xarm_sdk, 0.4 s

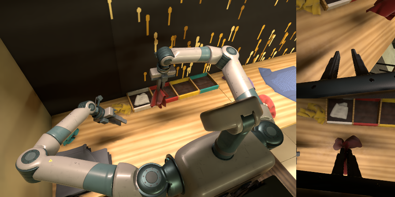R 582 -23 344, 19 -2 -98, -13 -99 0, 9. L 552 235 179, -1 -62 -79, -38 -73 57, 35. Base. Camera -118 326 1097, 63 -25 -73, -37 -93 -1
right.set_servo_cartesian([582.0, -23.2, 343.9, -179.9, -10.8, -7.2])
right.set_gripper_position(58)
left.set_servo_cartesian([551.7, 235.4, 179.0, 143.9, -12.8, -18.2])
left.set_gripper_position(232)
base.move(0.0, 0.0, 0.0)

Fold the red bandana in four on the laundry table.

right.set_servo_cartesian([581.3, -23.0, 352.2, -179.9, -10.7, -7.3])
right.set_gripper_position(35)
left.set_servo_cartesian([549.7, 234.7, 178.6, 142.0, -12.8, -15.8])
base.move(0.0, -0.1, 0.0)
